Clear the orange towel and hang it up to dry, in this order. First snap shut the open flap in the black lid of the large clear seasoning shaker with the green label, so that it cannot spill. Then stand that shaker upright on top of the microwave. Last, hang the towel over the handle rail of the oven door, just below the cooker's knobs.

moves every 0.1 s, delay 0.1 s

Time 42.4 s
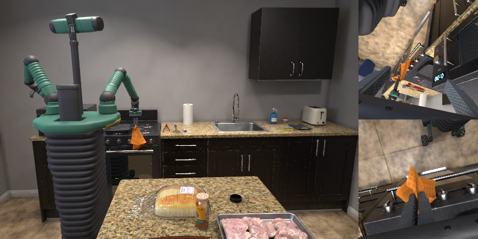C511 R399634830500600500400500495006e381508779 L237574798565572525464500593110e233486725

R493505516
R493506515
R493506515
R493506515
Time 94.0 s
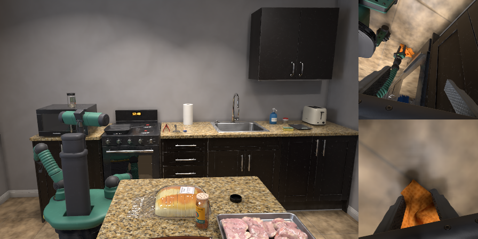C511 R389885812500600500420500560052e382742790 L237739797565572525464500593110e233651725

hold
hold
R500503500500500500490
R501503500500500500490
R501503500500500500490
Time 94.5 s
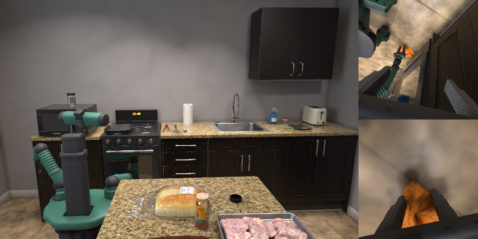C511 R389885812500600500420500560043e383742790 L237739797565572525464500593110e233651725

R501503500500500500490
R501503500500500500490
R502503500500500500490
R502503500500500500490
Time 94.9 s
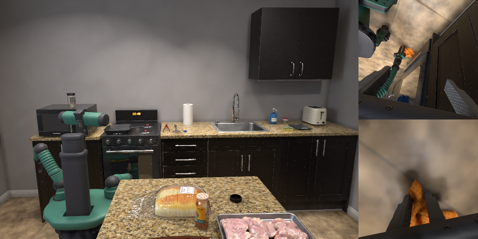C511 R389885813500600500420500560025e383742790 L237739797565572525464500593110e233651725

R502503500500500500490
R501503500500500500492
R501503500500500500492
R501503500500500500495
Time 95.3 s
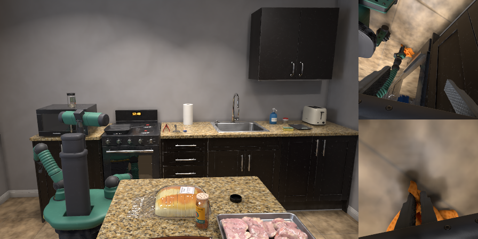C511 R389885813499600500420499560010e383742790 L237739797565572525464500593110e233651725

R501502500500500500495
R502502499
hold
hold
R502491496
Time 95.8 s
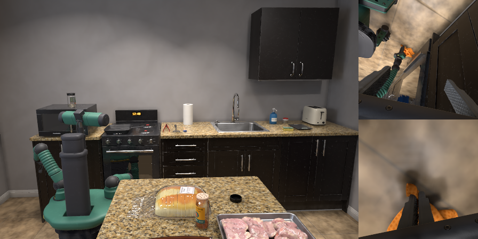C511 R389884813499600500420499560005e383742790 L237739797565572525464500593110e233651725

R503479494
R503466493500500500490
R504458491
R504456490499500500500
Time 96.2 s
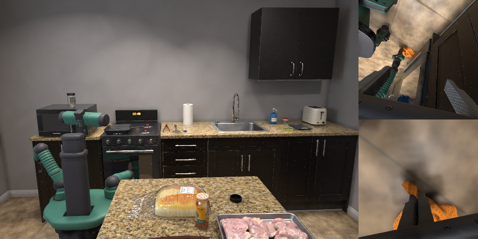C511 R390877811500600501420499560004e385733792 L237739797565572525464500593110e233651725

R504456491
R503455492
R503454492
R503451493499497500500
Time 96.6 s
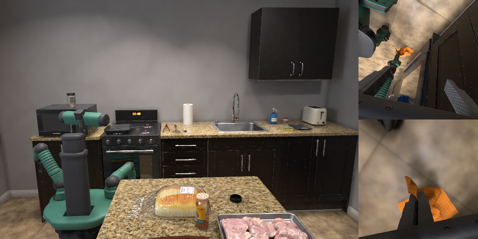C511 R392858807500600501420499560004e388713792 L237739797565572525464500593110e233651725

R503448495499494500500
R502446497499493500500
R501446497499493500500
R501445498500493500500
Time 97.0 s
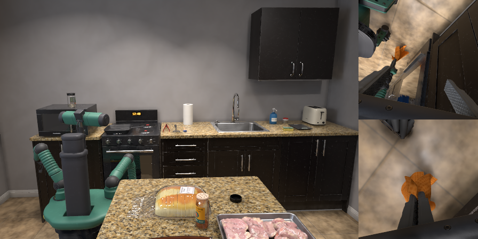C511 R393837805500600500416500555004e387692788 L237739797565572525464500593110e233651725

R501445498499492500500
R502445498499492500500
R501445498499492501500
R501445499499492501500
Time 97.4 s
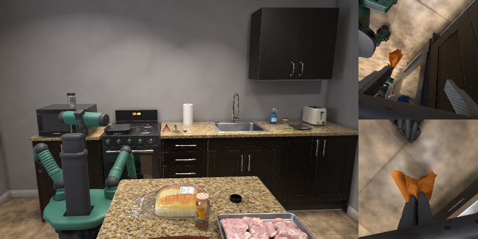C511 R393814804500600501411500546004e385672778 L237739797565572525464500593110e233651725

R501445499499492500500
R501445498499493500500
R502445498499493500500
R502445498499492500500
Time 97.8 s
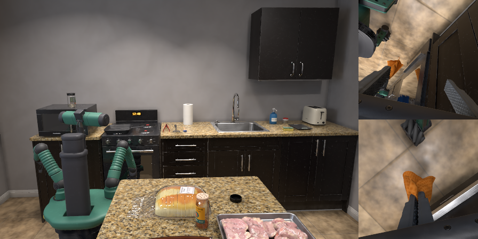C511 R393790804500600501407500536004e382656763 L237739797565572525464500593110e233651725

R501445498500492500500
R501445498500492501500
R501445499499492501500
R502445499499492500500
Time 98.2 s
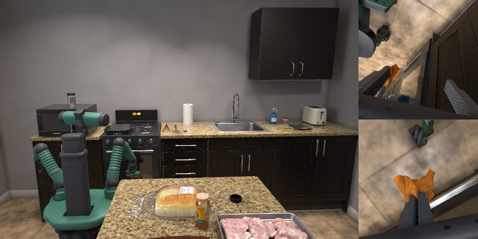C511 R394767803500600501403500526004e378647747 L237739797565572525464500593110e233651725

R502445498499492500500
R502444498499492500500
R501445498499492500500
R501445498499492500500
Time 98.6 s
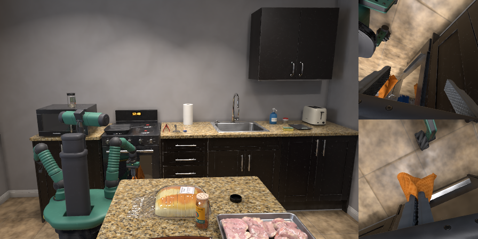C511 R395744803500600501401500515004e375642735 L237739797565572525464500593110e233651725

R501445498499492501500
R502445498499493501500
R502446498500493500500
R501451498500493500500
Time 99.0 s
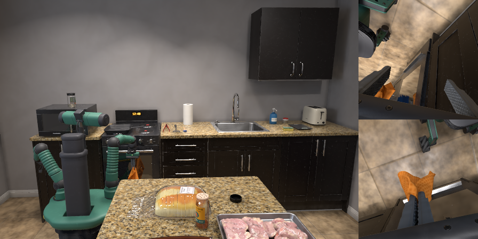C511 R395721802500600500400500504004e373641728 L237739797565572525464500593110e233651725

R501459499500494500500
R501471499499496500500
R501481499499497500500
R501490499
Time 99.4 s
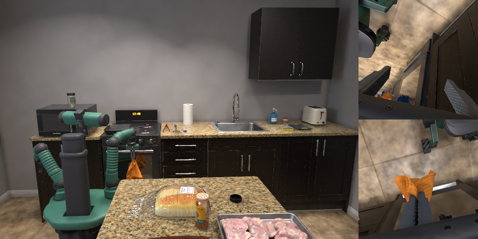C511 R395704802500600500400500497004e373641727 L237739797565572525464500593110e233651725

hold
hold
hold
hold
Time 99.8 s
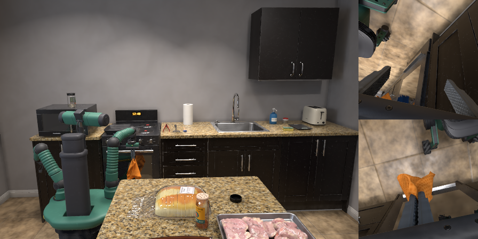C511 R395702802500600500400500496004e373641728 L237739797565572525464500593110e233651725

hold
R500497499 L501497499
R500494499e500496500 L501494499e500496501
R500491499e500492500 L500491500e499492501
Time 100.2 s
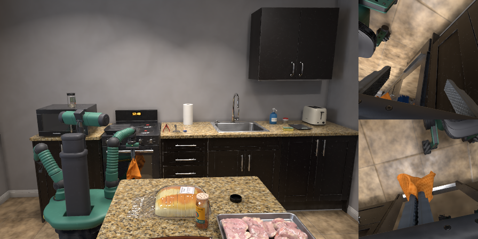C511 R395702802500600500400500496004e373641727 L237739797565572525464500593110e233651725

R501488500500499500500e500488500 L500488500e498489501
R501485500e500486501 L500485499e499486500
R500482499e500482500 L500481499e499483500
R500479499e500480500 L501478499e500480501
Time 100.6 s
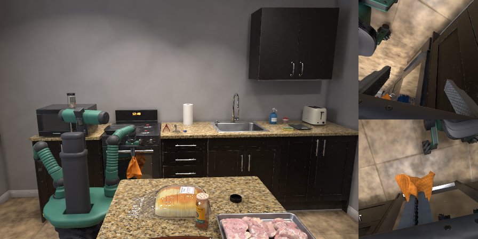C511 R395697802500600500400500495004e373636728 L237734797565572525464500593110e233647725

R501476499e500479500 L501475499e501479500
R501473499e500480501 L501473500e502478500
R501474499e500480501 L500474500e501479500
R500477499e501480501 L501476499e500480500
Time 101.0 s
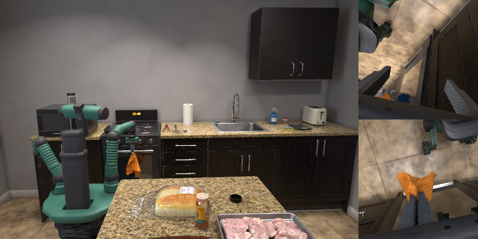C511 R395687802500600500400500495004e373627728 L237724797565572525464500593110e233637725

R500479500e501480500 L501478499e499480500
R501479499e500479500 L501479499e499480501
R501479499e500479500 L500479499e499480501
R500478499e500479500 L500478499e499480501
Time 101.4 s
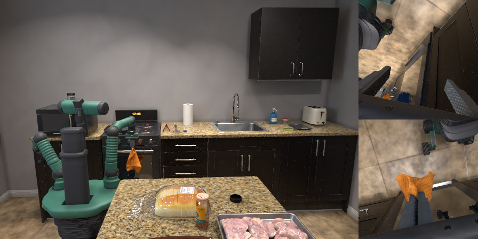C511 R395678802500600500400500495004e373619728 L237715797565572525464500593110e234628725

R501477499e500479500 L501477500e500479501
R501478499e500479500 L501478500e499479501
R501478500e500479501 L500477499e499479500
R500477500e500479501 L500476499e500479500
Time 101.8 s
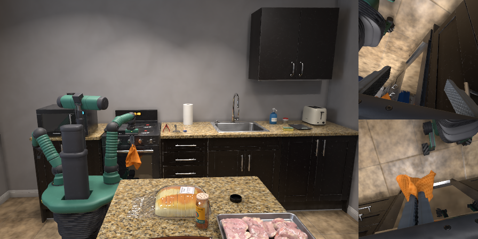C511 R395669802500600500400500495004e373609728 L237706797565572525464500593110e234619725

R500477499e500479500 L501477499e500479500
R501479499e500479500 L501479499e499480501
R501480499e500479500 L501479499e499480501
R500478499e500479500 L500477500e500479501
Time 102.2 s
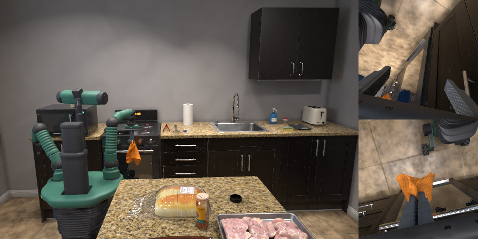C511 R395660802500600500400500495004e373600728 L237696797565572525464500593110e234610725

R501477499e500479500 L500477499e500479500
R501478499e500479500 L501478499e499480500
R501479499e500479500 L501479499e499480500
R501477499e500479500 L501477499e500479501
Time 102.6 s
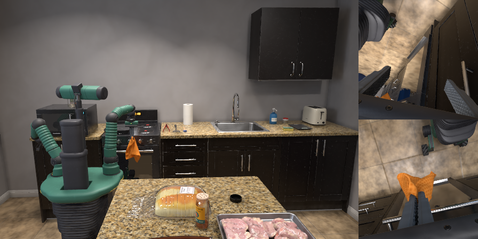C511 R395651802500600500400500495004e373591728 L237687797565572525464500593110e234601725

R500477499e500479500 L500477499e500479501
R500479499e500479500 L500478499e499480501
R501478499e500479500 L501477499e499480500
R501478499e500479500 L501477500e499479500
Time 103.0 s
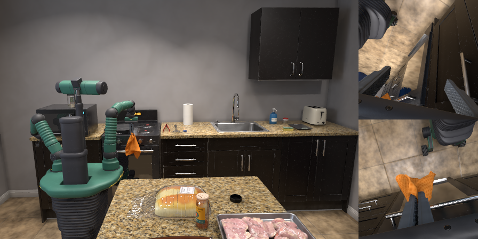C511 R395642802500600500400500495004e373582728 L237678797565572525464500593110e234592725

R501477499e500479500 L501477499e500479501
R501477499e500479501 L501477499e500479501
R500477499e500479501 L501476499e500479500
R500479499e500479500 L500478499e499480501
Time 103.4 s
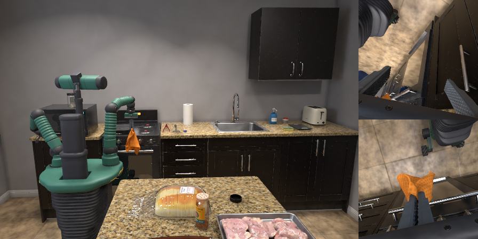C511 R395632802500600500400500495004e373573728 L237669797565572525464500593110e234583725

R501478499e500479500 L500478499e499480501
R501478499e500479500 L501478500e499480501
R500479499e500479500 L501478499e499480500
R501479499e500479500 L501478499e499480500
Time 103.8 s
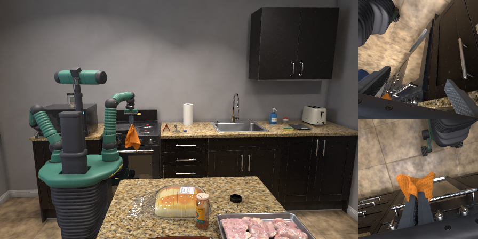C511 R395623802500600500400500495004e373564728 L237660797565572525464500593110e234574725

R501477499e500479501 L500477499e500479501
R501476499e500479501 L501477499e500479501
R501478499e500479500 L501478499e499479500
R500478499e500479500 L501477499e499479500
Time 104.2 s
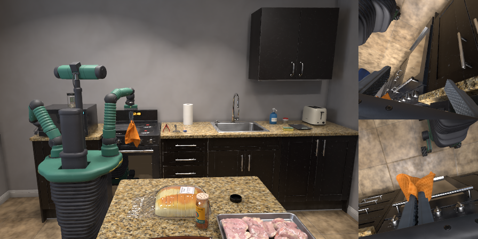C511 R395614802500600500400500495004e373555728 L237651797565572525464500593110e234565725

R500479499e500479500 L501478499e499480501
R501481499e500479500 L500480499e498480501
R501484499e500479500 L500484499e497482502
R501487499e500484500 L501487499e498486501
